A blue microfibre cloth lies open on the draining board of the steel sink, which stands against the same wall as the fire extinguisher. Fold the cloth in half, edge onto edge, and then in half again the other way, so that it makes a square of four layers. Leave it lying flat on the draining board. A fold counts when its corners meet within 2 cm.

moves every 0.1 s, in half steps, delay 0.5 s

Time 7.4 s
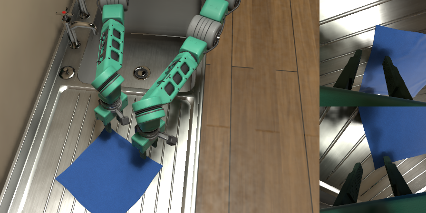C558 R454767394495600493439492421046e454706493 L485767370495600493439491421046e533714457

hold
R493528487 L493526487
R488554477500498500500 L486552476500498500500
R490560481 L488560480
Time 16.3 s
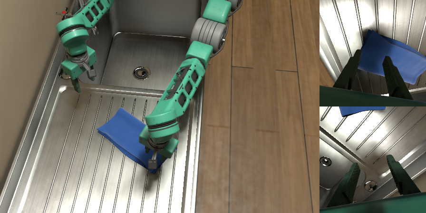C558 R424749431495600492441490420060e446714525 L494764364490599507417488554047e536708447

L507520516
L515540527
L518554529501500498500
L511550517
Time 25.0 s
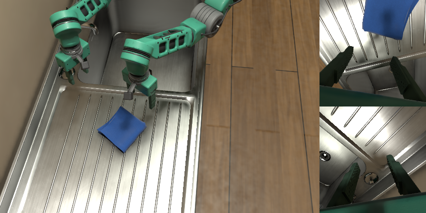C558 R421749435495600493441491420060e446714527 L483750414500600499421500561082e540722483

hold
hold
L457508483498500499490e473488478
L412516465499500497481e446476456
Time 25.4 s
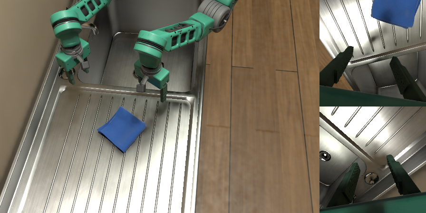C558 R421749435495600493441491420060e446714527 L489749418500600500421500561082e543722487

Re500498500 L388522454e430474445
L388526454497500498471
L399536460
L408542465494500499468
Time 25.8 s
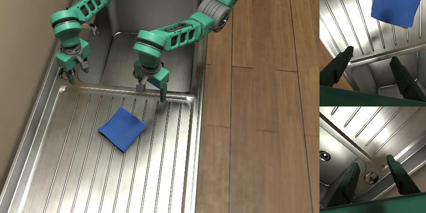C558 R422750435495600493441491420060e446714527 L487750417500600500420500561082e542721485

L422548468
L437550474497502498500
L456554480497502498500
L468554487496500500500
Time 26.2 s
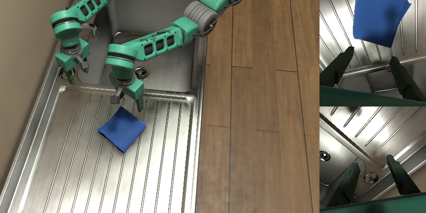C558 R421750435495600493441491420060e446714527 L465756408503600499421503561072e527716474

L483552493
L493546496
L498536499
L500524500
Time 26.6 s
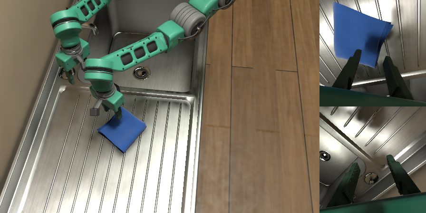C558 R421749434495600493441491420060e446714527 L452766403505600498421505561048e518712469

L500514500
hold
hold
hold
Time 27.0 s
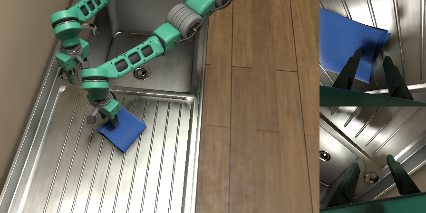C558 R421749435495600493441491420060e446714527 L450775402505600496421506561048e517713468

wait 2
L501502498500500500488
L504504497500500500476
L506506494
L508506493500500500464
L511508492
L513508493500500500460
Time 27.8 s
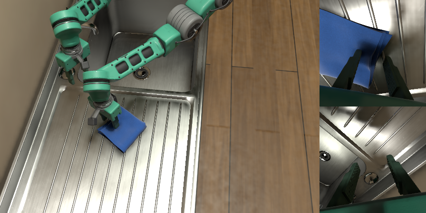C558 R421749435495600493441491420060e446714527 L450777402505600496421506561048e517714468

L511508492500500500490
L510508494500500500490
L510508494500500500490
L507506495500500500494
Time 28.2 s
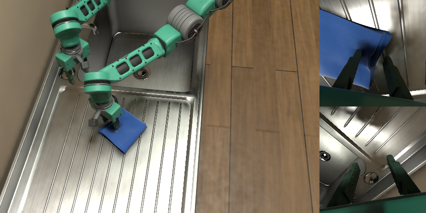C558 R421749435495600493441491420060e446714527 L451778401505600496421506561042e518714468

L505506498501500498492
L503504499501500498494
hold
L502504501500500500495
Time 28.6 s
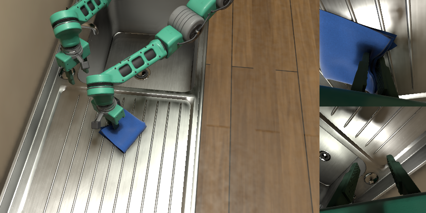C558 R421749435495600493441491420060e446714527 L453779399505600496421506561015e519715468

L502504501500500500495
hold
hold
hold
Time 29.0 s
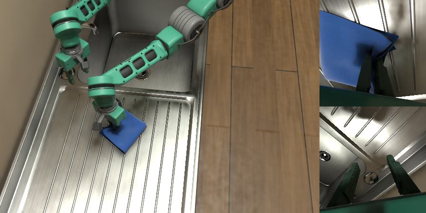C558 R421749435495600493441491420060e446714527 L454779399505600496421507561009e518715467

hold
hold
hold
L502492501
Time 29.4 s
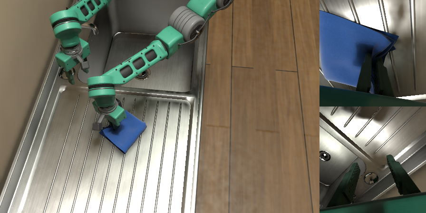C558 R421749435495600493441491420060e446714527 L454779399505600496421507561008e519715467

L502480501
L503474499
L501476498
L501486498
L498496499500500500510
L499500502500500500507
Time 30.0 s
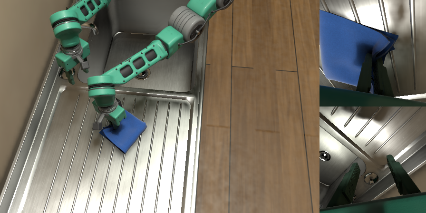C558 R421749435495600493441491420060e446714527 L454777399505600496421507561007e519715468

hold
L500500500
L498498499500500500531
L496492503
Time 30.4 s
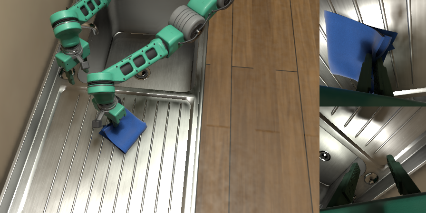C558 R421749435495600493441491420060e446714527 L455774399505600496421506561007e519714467

L493486505
L489486508
L488488509
L488482509
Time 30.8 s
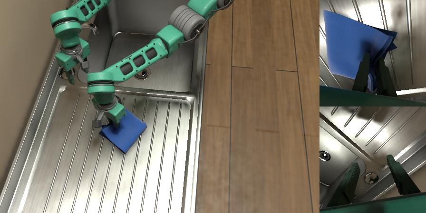C558 R421749435495600493441491420060e446714527 L454774399505600496421507561015e519714467

L490472510500500500532
L499462511
L509460509
L512474507
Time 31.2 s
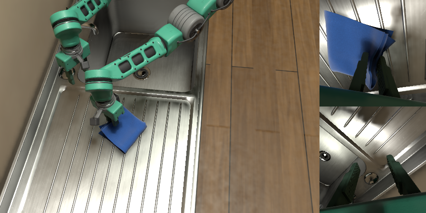C558 R421749435495600493441491420060e446714527 L452772400505600496421506561028e518713468

hold
hold
hold
L484504484500500500489
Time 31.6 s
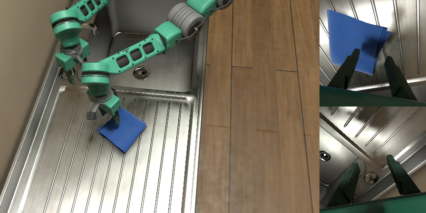C558 R421749435495600493441491420060e446714527 L452765402505600496421506561060e518712469

L470510467500500500478
L467516461
L473524467500500500476
L482534479
L489536487
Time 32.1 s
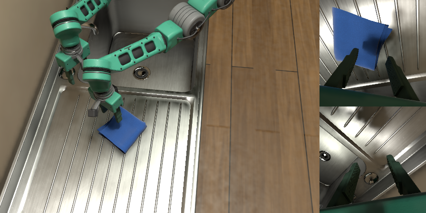C558 R421749435495600493441491420060e446714527 L453764402505600496421506561060e517711468

L494538494
L498536499
L500530500
L498520499498500499500
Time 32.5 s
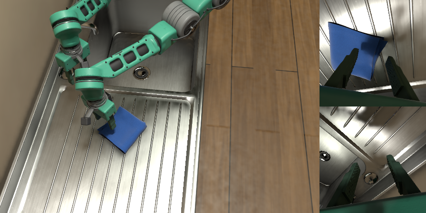C558 R421749435495600493441491420060e446714527 L447768396506600497421506561054e512704462

L498512499
hold
hold
hold
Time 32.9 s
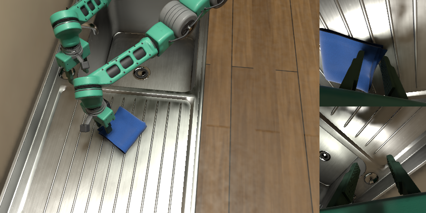C558 R421749435495600493441491420060e446714527 L446775395505600496421506561036e511704462

L503502499500500500488
L504504497500500500476
L507504495
L508506493500500500490
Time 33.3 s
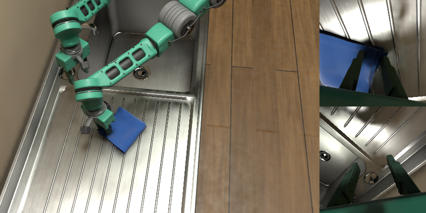C558 R421749435495600493441491420060e446714527 L446777394506600496421507561036e510704461

L511506492500500500490
L510506494500500500490
L508506493500500500492
L507506495500500500492
L506504497500500500490
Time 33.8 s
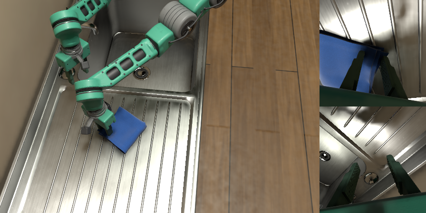C558 R421749435495600493441491420060e446714527 L446778394506600496421507561029e511704461

L504504500500500500490
L499502502502500501493
hold
hold
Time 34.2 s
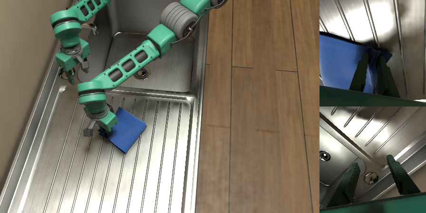C558 R421749435495600493441491420060e446714527 L448778392506600496421507561024e512705461

hold
hold
L503478499
L505454498
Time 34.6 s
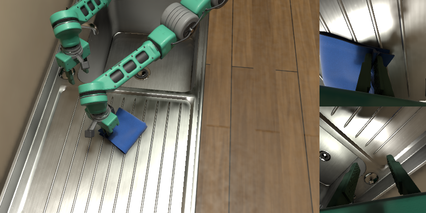C558 R421749435495600493441491420060e446714527 L449779392506600496421507561010e512705461

L510442494
L511450492500502500500
L501476503500506500500
L489504512500508500500
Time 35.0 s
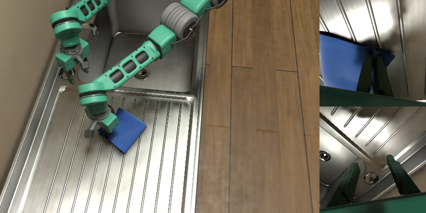C558 R421749435495600493441491420060e446714527 L449778392506600496421507561007e512705461

L483526518
L485530515500504500500
L492526507
L498520503500500500507
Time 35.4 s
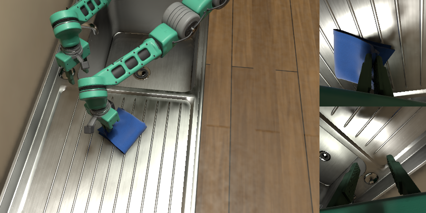C558 R421749435495600493441491420060e446714527 L450768391505600496421507561007e514705461

hold
L500504500
hold
hold
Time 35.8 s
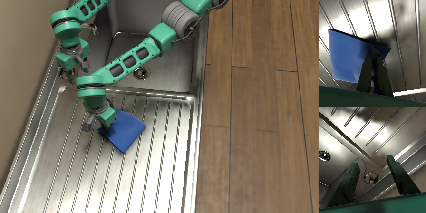C558 R421749435495600493441491420060e446714527 L448773394505600496424507564007e512706462

hold
L500498500500500500532
L496492503
L493486505
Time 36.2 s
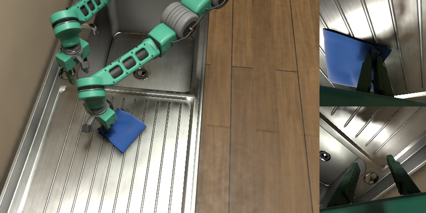C558 R421749435495600493441491420060e446714527 L448775394505600496424507564013e512706462

L489486508
L488488509
L487482511
L491470511500500500514
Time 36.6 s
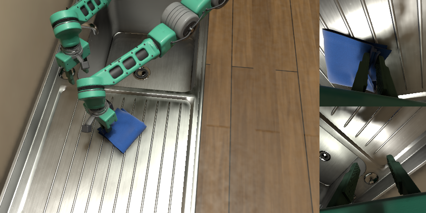C558 R421749435495600493441491420060e446714527 L448775394505600496424507564023e512706462

L511460513
L537456516500500500524
L556464522
L563474526
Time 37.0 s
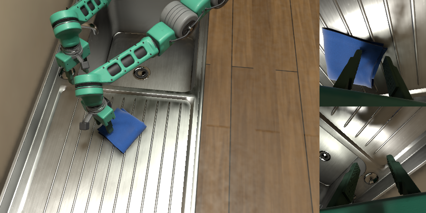C558 R421749435495600493441491420060e446714527 L445772396505600496424507564046e511705463

L545488518
hold
hold
hold
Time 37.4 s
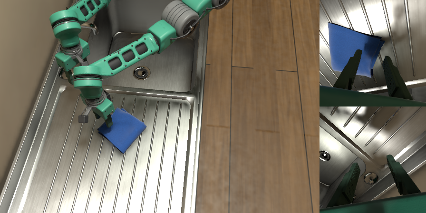C558 R421749435495600493441491420060e446714527 L449764399505600495424507564047e516709467

hold
hold
hold
L495500502500474500500
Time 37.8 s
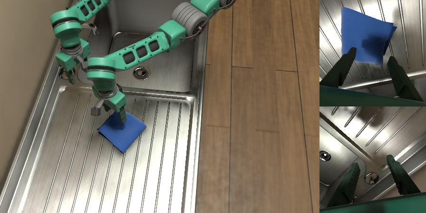C558 R421749435495600493441491420060e446714527 L456762402505600495424507564070e520713470

L487502502499448502500
R500500500 L485502503499430502500
L485504503501424503500
L486504501500420504500
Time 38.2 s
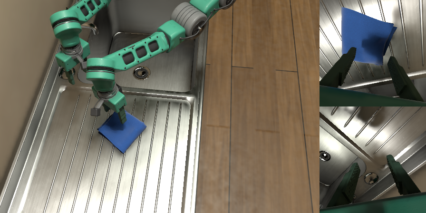C558 R421749435495600493441491420060e446714527 L456761402505600496424507564070e520713469

Re500498500 L487506502498418503497e494494494
L489508503499416502500
L489510503501416503500
L490510501500418504500
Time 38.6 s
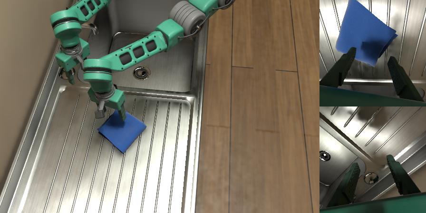C558 R421750435495600493441491420060e446714527 L454762402505600498404506526070e518709468

L495510502500422504500
L497512501501426503500
L497514501499436502500
L498524499499460502500
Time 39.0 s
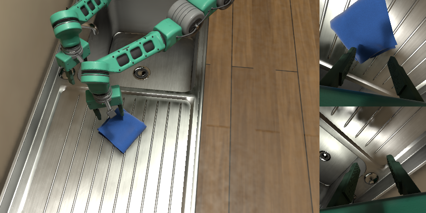C558 R421750435495600493441491420060e446714527 L451764403504600500405504468069e517707467

L500536500
L502540501
L500536500
L498526499
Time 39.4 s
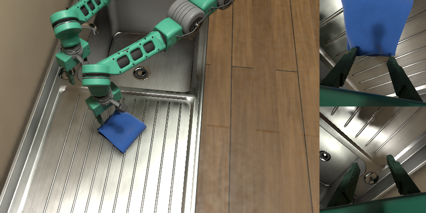C558 R421750435495600493441491420060e446714527 L450766403502600501434502425067e518706467

L500520500
L500512500
hold
hold
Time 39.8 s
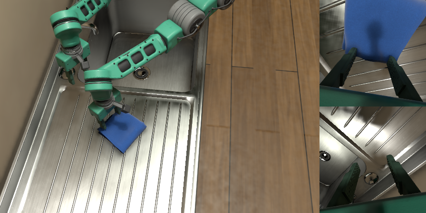C558 R421750435495600493441491420060e446714527 L450773403501600501439502421067e518708468

L500504500
hold
hold
L502504501500500500505
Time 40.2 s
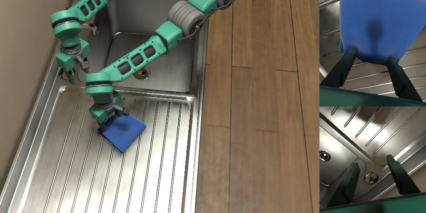C558 R421750435495600493441491420060e446714527 L450776403501600501439501421067e518709467

L502502501
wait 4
L502504501501500498505
L503502504
hold
L504502505
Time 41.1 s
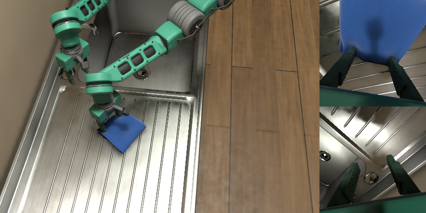C558 R421749435495600493441491420060e446714527 L450776403501600501439501421071e518709468

L504502505
L504500505
L503494504
L503486504
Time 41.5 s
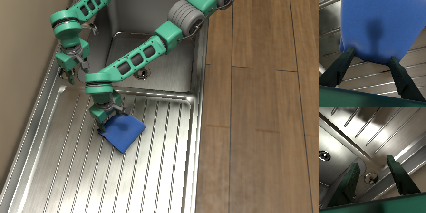C558 R421749435495600493441491420060e446714527 L450775403501600501439502421076e518709468

L501476503
L502462501
L498452499
L500452500
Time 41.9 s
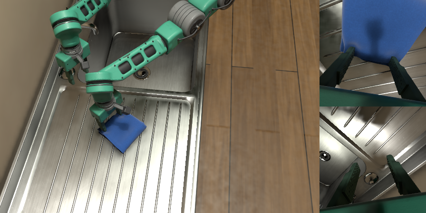C558 R421749435495600493441491420060e446714527 L451775403501600501439502421076e518709468

L500460500
L500476500
hold
hold
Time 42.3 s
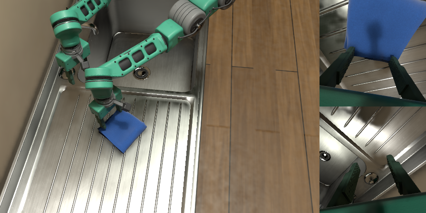C558 R421749435495600493441491420060e446714527 L451768404501600501439502421076e519707468

hold
L496508500493492496497
L490514501486482492493
L486518504481478489500
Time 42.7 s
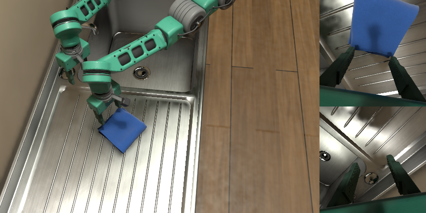C558 R421749435495600493441491420060e446714527 L451762404501600501439502421076e518705468

L486518504480476487500
L487518502480476487500
L488518500481480489500
L496526500488488493500
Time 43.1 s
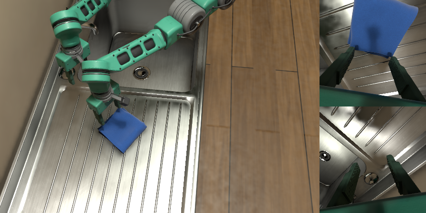C558 R421749434495600493441491420060e446714527 L450764404504600497444500417076e517706469

L502532497
L506534494
L506528494
L504524497
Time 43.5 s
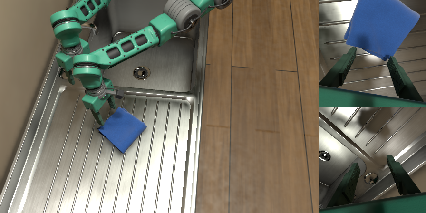C558 R421749435495600493441491420060e446714527 L447768404514598485457492410069e513706472

L502518497
L502512497
hold
hold
